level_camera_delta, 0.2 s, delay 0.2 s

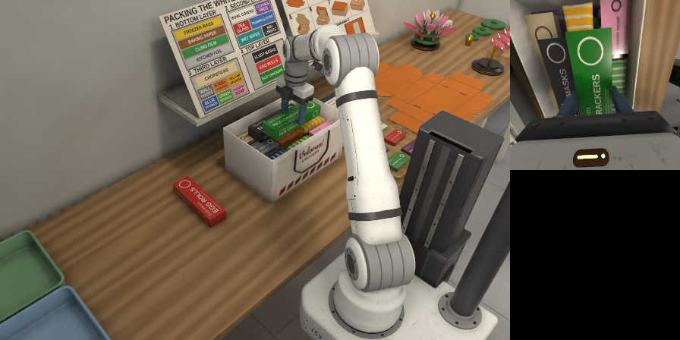R 117 780 1161, 0 100 0, 68 0 -73, 58. Base. Camera 986, 0 65 76, 100 0 0

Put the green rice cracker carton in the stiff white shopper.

R482520519500500500492 B500500500
